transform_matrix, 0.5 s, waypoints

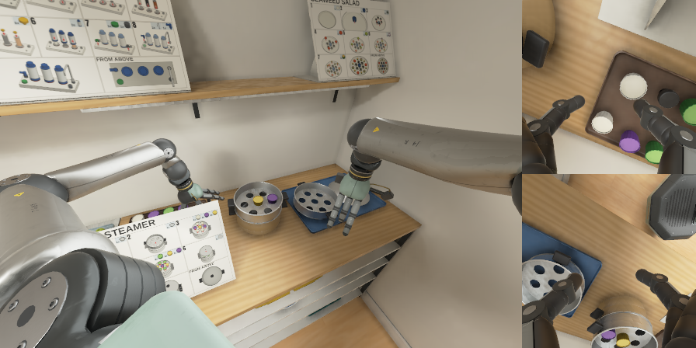R 625 61 239, 0 0 -100, -100 -2 0, 65, tips 0 -42 145, 23 102 129, 0 40 147, -23 102 129. L 398 574 116, 16 -6 -98, -94 29 -17, 58, tips 0 39 145, 23 -102 129, 0 -37 147, -23 -102 129. Base. Head 36 35. Camera 126 55 683, 66 47 -58, 58 -81 0
right matrix: 0.021 -1.000 0.004 0.625 -1.000 -0.021 0.000 0.061 0.000 -0.004 -1.000 0.239; gripper: 0.065; thumb: 0.000 -0.042 0.145; index: 0.023 0.102 0.129; middle: 0.000 0.040 0.147; ring: -0.023 0.102 0.129
left matrix: -0.296 -0.941 0.164 0.398 -0.955 0.290 -0.058 0.574 0.007 -0.174 -0.985 0.116; gripper: 0.058; thumb: 0.000 0.039 0.145; index: 0.023 -0.102 0.129; middle: 0.000 -0.037 0.147; ring: -0.023 -0.102 0.129
base: 0.000 0.000 0.000
head: 0.621 0.618

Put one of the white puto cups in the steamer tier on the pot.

right matrix: 0.014 -1.000 0.000 0.625 -1.000 -0.014 0.003 0.061 -0.003 -0.001 -1.000 0.239; index: 0.023 0.102 0.130; middle: 0.000 0.041 0.147; ring: -0.023 0.102 0.130
left matrix: -0.082 -0.983 0.167 0.367 -0.997 0.080 -0.019 0.587 0.005 -0.168 -0.986 0.070; gripper: 0.059; index: 0.023 -0.102 0.130; ring: -0.023 -0.103 0.130
head: 0.619 0.619
